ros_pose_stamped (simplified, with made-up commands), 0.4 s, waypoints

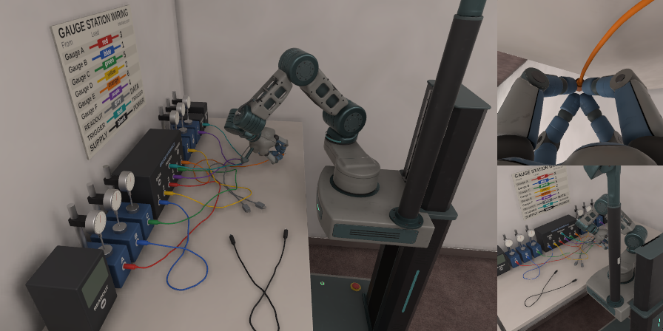R 314 -192 934, -54 -51 -67, 14 -84 52, 8, tips 0 -18 155, 16 0 155, 0 9 151, -10 0 151. Base. Camera 287 956 1566, 11 -85 -52, -99 -13 0
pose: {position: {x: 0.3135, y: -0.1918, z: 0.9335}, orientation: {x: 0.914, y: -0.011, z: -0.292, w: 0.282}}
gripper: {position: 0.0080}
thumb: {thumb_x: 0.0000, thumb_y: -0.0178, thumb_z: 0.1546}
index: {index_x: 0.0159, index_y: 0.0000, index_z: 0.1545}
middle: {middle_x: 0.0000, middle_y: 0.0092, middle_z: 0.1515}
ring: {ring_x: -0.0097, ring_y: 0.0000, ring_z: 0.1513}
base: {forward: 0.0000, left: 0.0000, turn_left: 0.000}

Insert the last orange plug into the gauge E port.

pose: {position: {x: 0.3438, y: -0.2414, z: 0.9412}, orientation: {x: 0.878, y: 0.250, z: -0.198, w: 0.357}}
gripper: {position: 0.0000}
thumb: {thumb_x: 0.0000, thumb_y: -0.0052, thumb_z: 0.1480}
index: {index_x: -0.0035, index_y: 0.0000, index_z: 0.1427}
middle: {middle_x: 0.0000, middle_y: -0.0031, middle_z: 0.1437}
ring: {ring_x: 0.0026, ring_y: 0.0000, ring_z: 0.1436}
